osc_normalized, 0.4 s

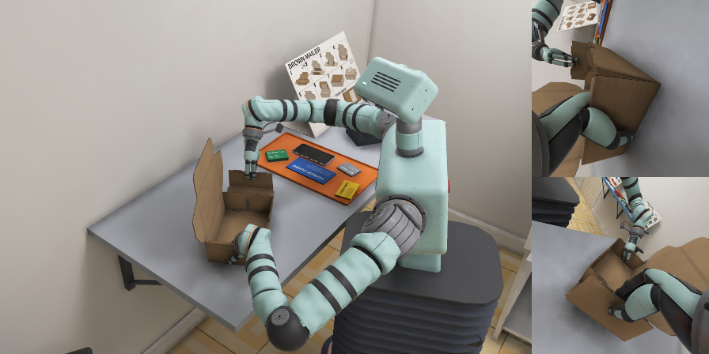R 501 -158 108, -1 2 -100, -1 100 2, 5, tips 12 29 105, 18 46 106, 4 48 106. L 490 118 18, 50 7 -86, -16 99 -1, 4, tips 11 -24 104, 20 -40 105, 4 -42 105. Base. Camera 133 1171 1098, 19 -79 -59, -97 -24 0

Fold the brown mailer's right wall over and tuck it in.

[0.039, 0.057, -0.081, 0.389, 0.012, 0.001, -0.45, 0.009, -0.172, -0.009, 0.000, 0.145, -0.001, 0.000, 0.141, -0.001, 0.000, 0.000, 0.000, 0.000, 0.000, 0.000, 1.00, 0.006, -0.002, 0.001, 0.000, 0.000, 0.000, 0.000, 0.000, 0.000, 0.000, 0.000, 0.000]
